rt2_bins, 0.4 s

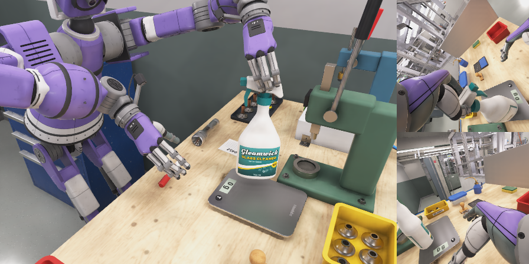R 497 -119 144, 52 51 -68, 70 -72 0, 96, tips 15 -13 123, 21 104 125, 4 106 125, -12 107 122. L 643 15 306, 33 12 -94, -36 93 0, 17, tips 16 -30 124, 20 -63 125, 5 -62 125, -12 -61 121. Camera 830 -588 555, -44 73 -52, 86 51 0

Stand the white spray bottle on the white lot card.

0 128 128 128 128 128 128 0 128 128 128 128 128 128 128 128 128 128 128 128 112 149 126 129 128 108 249 128 128 128 128 128 128 128 128 128 128 128 128
